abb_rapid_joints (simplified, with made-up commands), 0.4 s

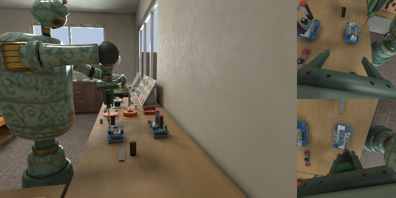R joints 100 0 -99 104 121 -100 18, 336 62 995, 3 -4 -100, -89 -45 -1, 29. L joints 45 71 -56 109 132 -69 -52, 397 242 940, 0 -71 -71, -100 0 0, 100. Torso joints 353. Base. Camera 455 -958 1216, 11 97 -20, 99 -11 1
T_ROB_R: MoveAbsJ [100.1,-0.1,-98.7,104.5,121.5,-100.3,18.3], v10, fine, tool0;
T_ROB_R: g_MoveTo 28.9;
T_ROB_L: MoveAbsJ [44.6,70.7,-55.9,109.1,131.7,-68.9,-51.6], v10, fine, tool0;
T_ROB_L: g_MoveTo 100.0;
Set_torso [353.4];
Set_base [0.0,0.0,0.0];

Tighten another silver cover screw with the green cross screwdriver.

T_ROB_R: MoveAbsJ [99.7,-0.8,-99.5,103.5,121.5,-100.1,18.9], v10, fine, tool0;
T_ROB_R: g_MoveTo 0.0;
Set_base [0.1,0.0,0.0];
